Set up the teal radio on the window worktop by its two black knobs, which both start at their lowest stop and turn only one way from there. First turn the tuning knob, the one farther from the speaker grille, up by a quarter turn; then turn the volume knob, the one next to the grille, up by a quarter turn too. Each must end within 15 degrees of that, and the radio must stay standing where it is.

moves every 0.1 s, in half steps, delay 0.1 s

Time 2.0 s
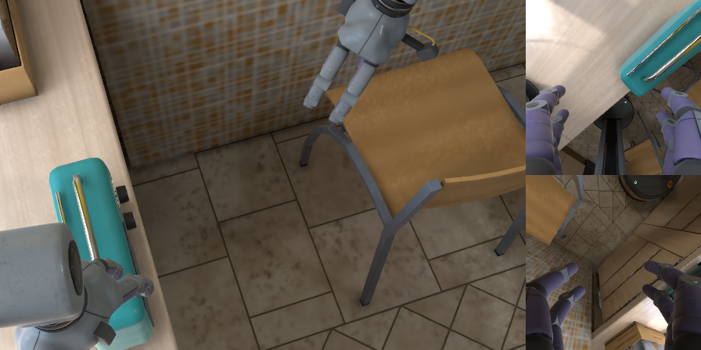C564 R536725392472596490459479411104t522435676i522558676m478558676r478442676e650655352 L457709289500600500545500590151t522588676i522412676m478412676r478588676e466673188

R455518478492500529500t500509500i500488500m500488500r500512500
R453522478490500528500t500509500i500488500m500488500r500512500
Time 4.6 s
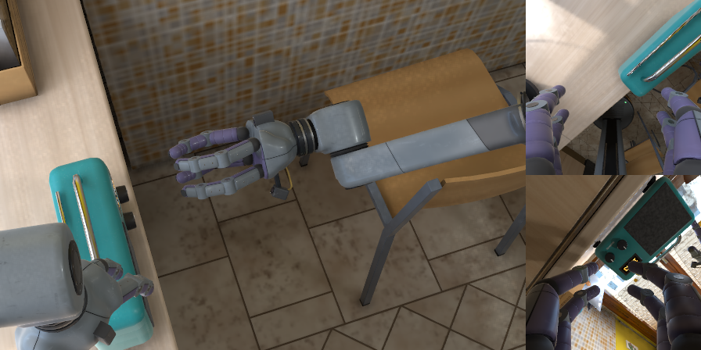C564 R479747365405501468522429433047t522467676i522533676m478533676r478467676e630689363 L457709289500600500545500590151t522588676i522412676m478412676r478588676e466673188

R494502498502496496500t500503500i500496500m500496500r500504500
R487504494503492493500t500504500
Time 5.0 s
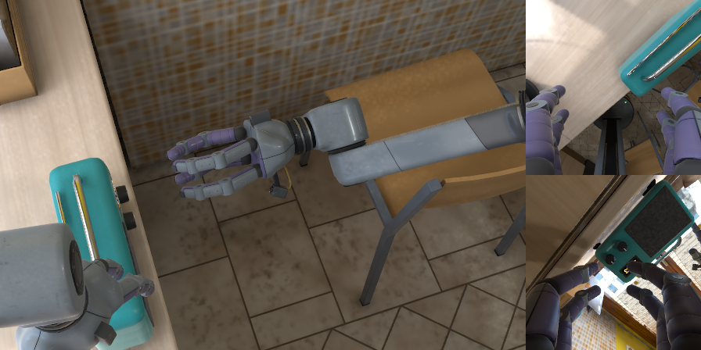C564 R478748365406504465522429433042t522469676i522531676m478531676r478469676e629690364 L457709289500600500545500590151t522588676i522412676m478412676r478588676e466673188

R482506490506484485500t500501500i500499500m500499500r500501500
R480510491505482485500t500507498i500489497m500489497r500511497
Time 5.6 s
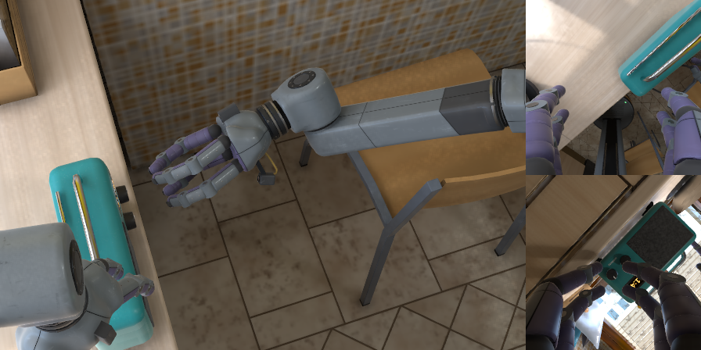C564 R471751361416522449522429433033t522473676i522526676m478526676r478474676e619692365 L457709289500600500545500590151t522588676i522412676m478412676r478588676e466673188

R481508489507482483500e454490506
R481506488505484485500
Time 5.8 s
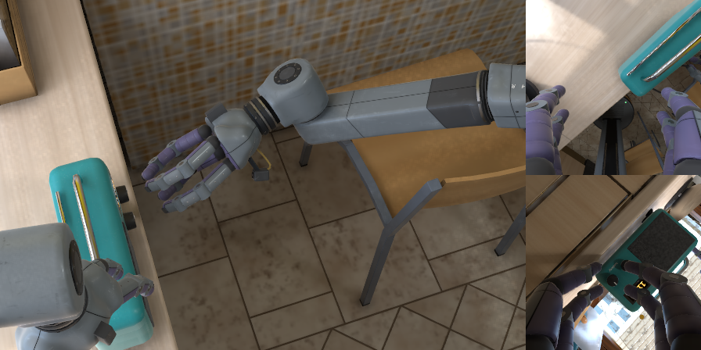C564 R469752360422528445522429433037t522472676i522528676m478528676r478472676e615692366 L457709289500600500545500590151t522588676i522412676m478412676r478588676e466673188

R482504490503486488500
R488506493504490491500
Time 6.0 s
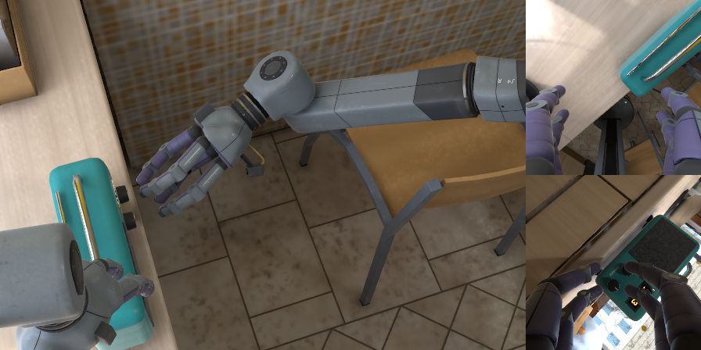C564 R467753358427533441522429433037t522471676i522528676m478528676r478472676e610691367 L457709289500600500545500590151t522588676i522412676m478412676r478588676e466674188

R493502497502494494500
hold
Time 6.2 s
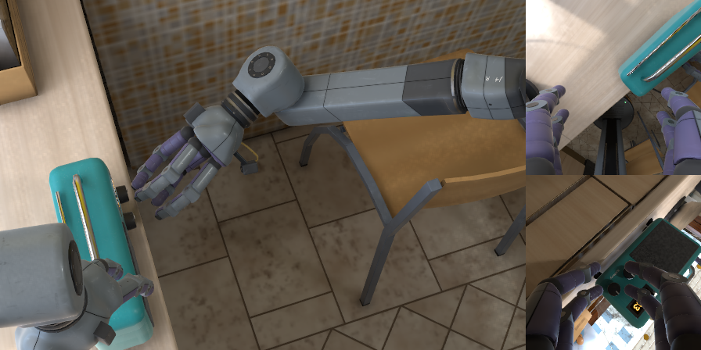C564 R466754357431537438523429433038t522471676i522528676m478528676r478472676e606691367 L457709289500600500545500590151t522588676i522412676m478412676r478588676e466674188

hold
hold
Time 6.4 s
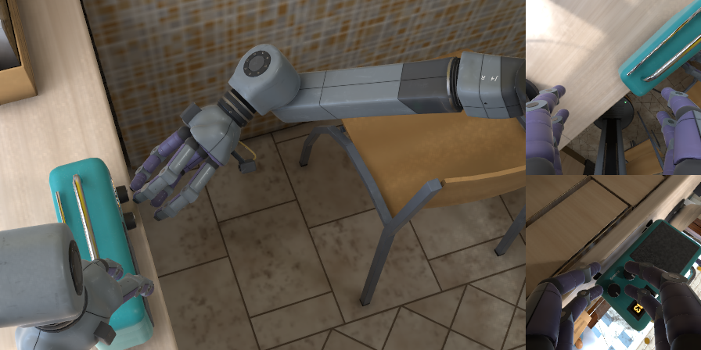C564 R465754357432537437523429433038t522471676i522528676m478528676r478472676e605690367 L457709289500600500545500590151t522588676i522412676m478412676r478588676e466674188

hold
R496498498
R493496497
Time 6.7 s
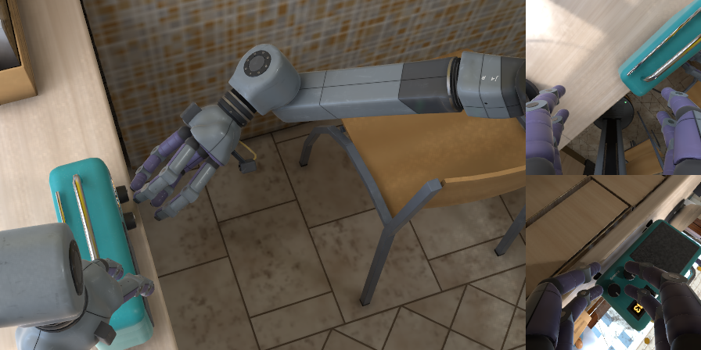C564 R465754357432537437523429433038t522471676i522528676m478528676r478472676e605690367 L457709289500600500545500590151t522588676i522412676m478412676r478588676e466674188

R489496495
R487498494
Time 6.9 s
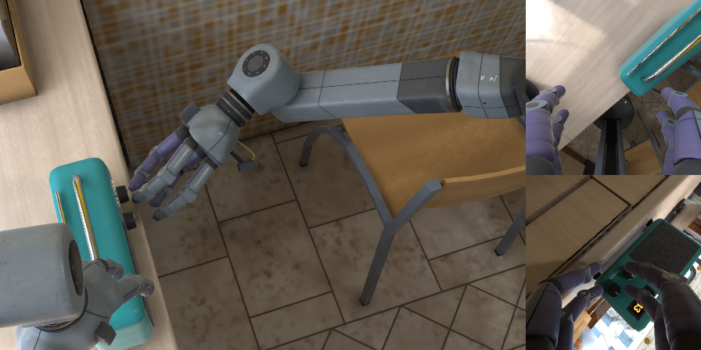C564 R465754357432537437523429433038t522471676i522528676m478528676r478472676e604690367 L457709289500600500545500590151t522588676i522412676m478412676r478588676e466674188

R487500494
R488500497
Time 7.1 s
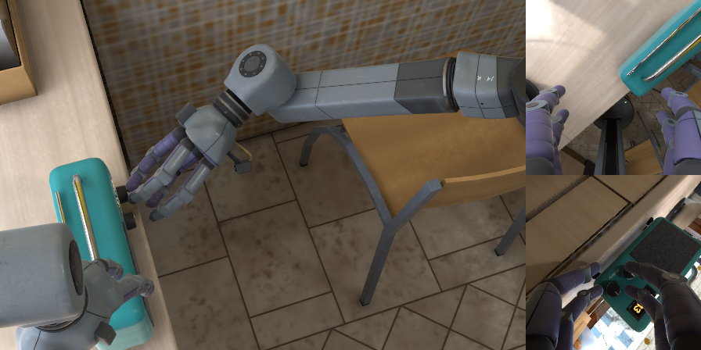C564 R463754356432537437523429433038t522471676i522528676m478528676r478472676e603691367 L457709289500600500545500590151t522588676i522412676m478412676r478588676e466674188

R491498496
R492498494
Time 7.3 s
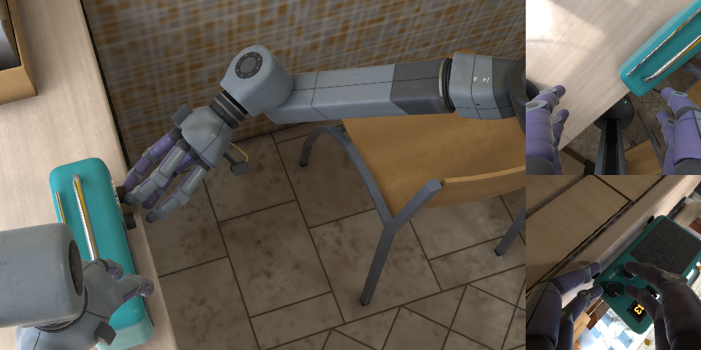C564 R462754356432537437523429433038t522471676i522528676m478528676r478472676e602691367 L457709289500600500545500590151t522588676i522412676m478412676r478588676e466674188

R493500495
hold
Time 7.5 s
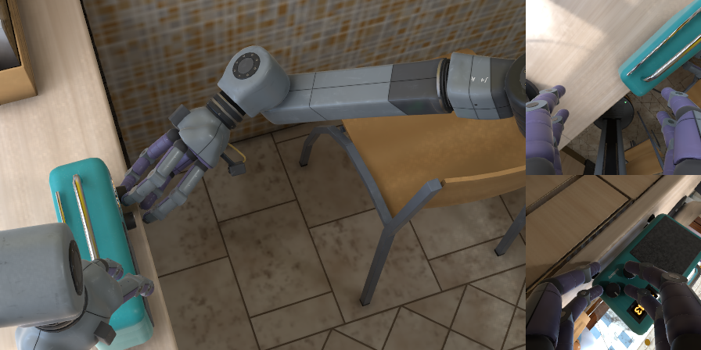C564 R461754355432537437523429433038t522471676i522528676m478528676r478472676e601691367 L457709289500600500545500590151t522588676i522412676m478412676r478588676e466674188

Rr500499500
hold
hold
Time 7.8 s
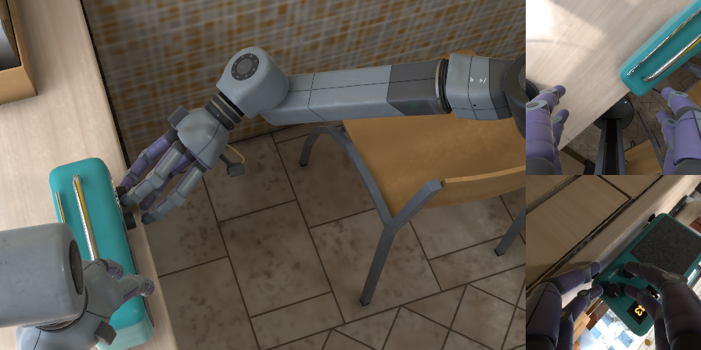C564 R460754355432537437523429433038t522471676i522528676m478528676r478472676e601691367 L457709289500600500545500590151t522588676i522412676m478412676r478588676e466674188

Rt500505500i500494500m500494500r500505500
hold
Rt500505500i500494500m500494500r500505500
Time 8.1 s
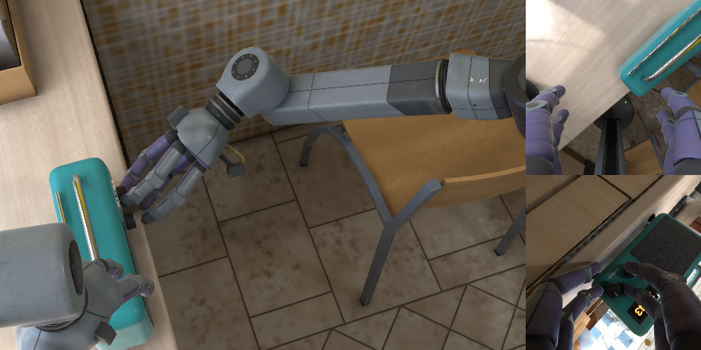C564 R460754355432537437523429433033t522474676i522525676m478526676r478474676e601691367 L457709289500600500545500590151t522588676i522412676m478412676r478588676e466674188

Rt500505500i500495500m500495500r500505500
Rt500502500i500499500m500499500r500501500
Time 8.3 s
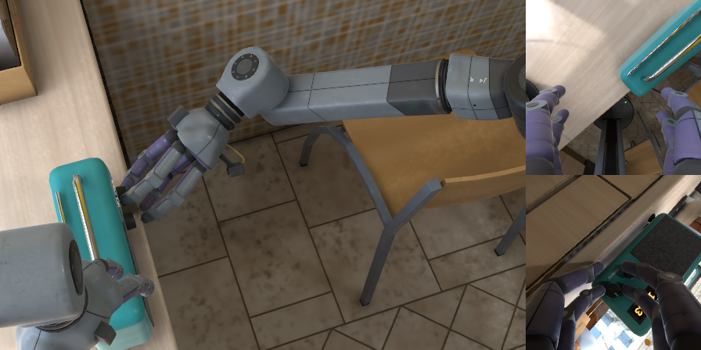C564 R460754355432537437523429433026t522477676i522522676m478522676r478476676e601691367 L457709289500600500545500590151t522588676i522412676m478412676r478588676e466674188

Rt500502499i500495498m500495498r500505498
Rt500505498i500490496m500490496r500510496
